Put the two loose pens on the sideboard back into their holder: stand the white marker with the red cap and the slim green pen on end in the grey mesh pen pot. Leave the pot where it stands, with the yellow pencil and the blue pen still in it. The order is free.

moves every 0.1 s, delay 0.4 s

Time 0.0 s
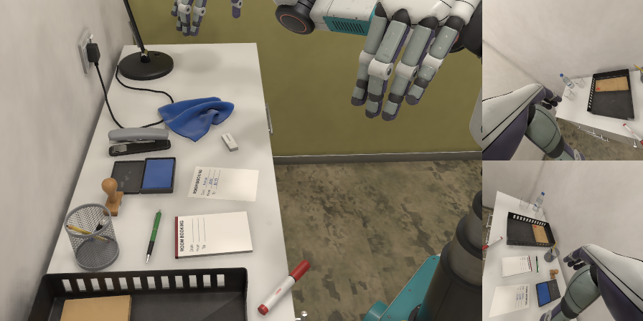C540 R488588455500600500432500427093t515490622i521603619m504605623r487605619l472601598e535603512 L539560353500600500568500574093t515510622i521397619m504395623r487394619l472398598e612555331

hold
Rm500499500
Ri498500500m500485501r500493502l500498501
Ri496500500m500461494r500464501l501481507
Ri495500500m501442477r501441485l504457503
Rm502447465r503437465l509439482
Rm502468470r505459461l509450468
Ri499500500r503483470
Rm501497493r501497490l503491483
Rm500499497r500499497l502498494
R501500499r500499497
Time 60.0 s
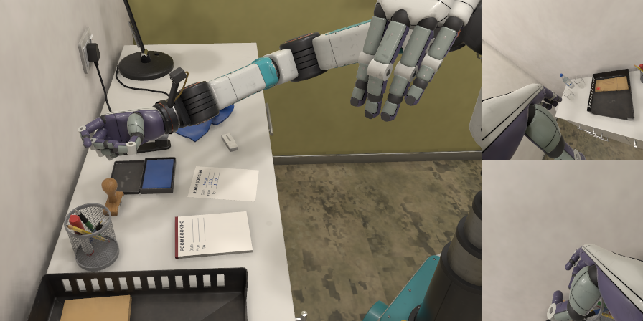C540 R441622407474500403404506526023t516518606i516577605m507536586r492532578l482532570e537628500 L539560353500600500568500574093t515510622i521397619m504395623r487394619l472398598e612556331

R519490510t500498503i500502502
R518491509t500496505i500504505
R516492508t500498503i500501502
R515494507t500495507i500504507
R512495507t500498503
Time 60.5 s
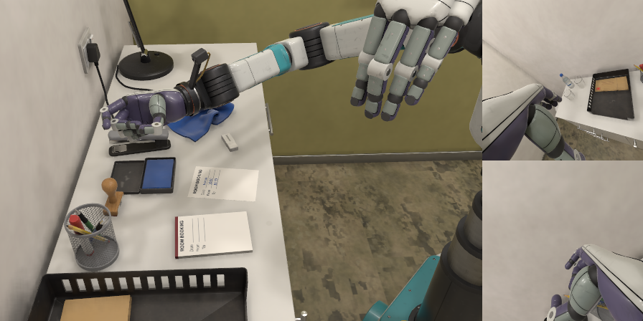C540 R450617411474500403404506526031t515513609i515582609m507536586r492532578l482532570e543626509 L539560353500600500568500574093t515510622i521397619m504395623r487394619l472398598e612555331

R509496505t500498504i500503505
R508497504
R506498502t500497504i500503503
R503498501t501493504i501503502
R501499501t500490503i501506501
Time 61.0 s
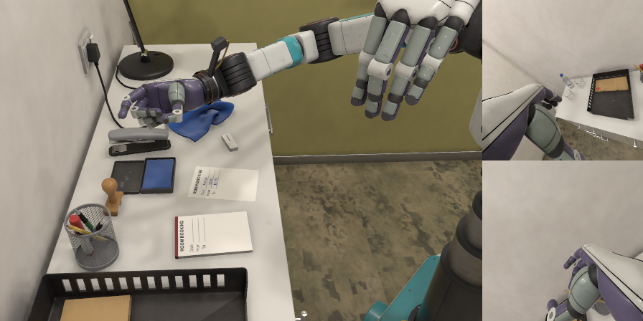C540 R459613416474500403404506526039t515508617i515587617m507536586r492532578l482532570e549625515 L539560353500600500568500574093t515510622i521397619m504395623r487394619l472398598e612555331

Rt501488502i500510499
Rt502488500i500511497
Rt500492500
Rt499496500
hold
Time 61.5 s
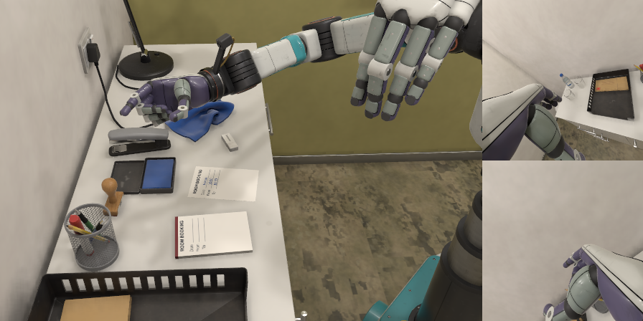C540 R461612417474500403404506526050t516500622i516593621m507536586r492532578l482532570e551625516 L539560353500600500568500574093t515510622i521397619m504395623r487394619l472398598e612555331

hold
hold
hold
hold
hold
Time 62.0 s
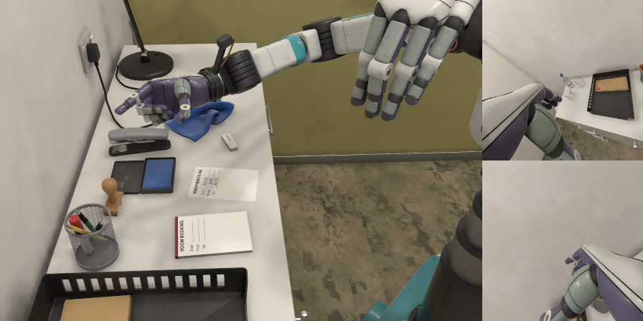C540 R461612417474500403404506526064t515490622i516603619m507536586r492532578l482532570e551625516 L539560353500600500568500574093t515510622i521397619m504395623r487394619l472398598e612555331

hold
hold
hold
hold
hold
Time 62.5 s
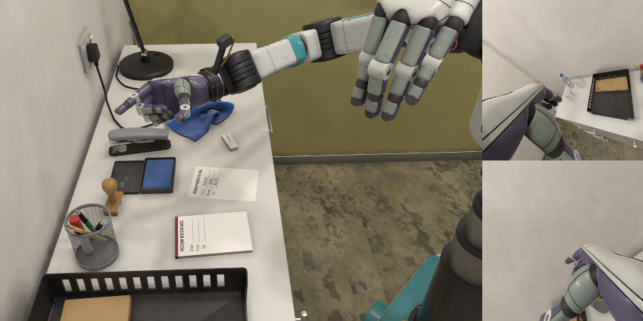C540 R461612417474500403404506526064t515490622i516603619m507536586r492532578l482532570e551625516 L539560353500600500568500574093t515510622i521397619m504395623r487394619l472398598e612555331

done
